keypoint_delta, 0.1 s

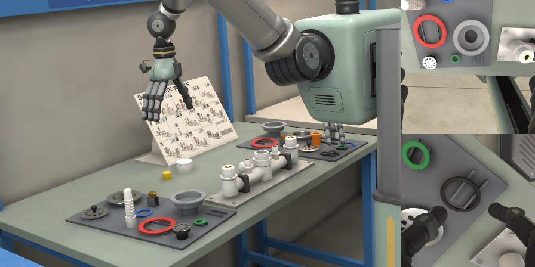R 415 564 1967, 0 100 0, 0 0 -100, 43, tips 0 -31 145, 23 100 132, 0 29 147, -23 100 132. L -113 325 1546, 0 100 0, 68 0 73, 126, tips 0 76 145, 23 -74 147, 0 -74 147, -23 -74 147. Base. Camera 641, -2 25 97, 100 9 0

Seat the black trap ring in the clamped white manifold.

R506501494487499478512499523t500512500i500504497m500489500r500504497 L500500500501500500501500500
